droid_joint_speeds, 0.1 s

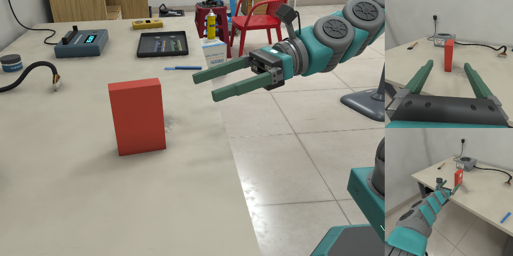R joints -20 -5 16 34 32 -11 125, 581 163 876, 95 28 -17, 28 -96 -5, 80. Torso joints 215. Camera 636 732 1118, -4 -87 -49, -100 6 -4

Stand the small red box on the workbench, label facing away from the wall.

[-0.34, 0.09, -0.27, -0.06, 0.39, -0.07, 0.15, 0.00, -0.005]
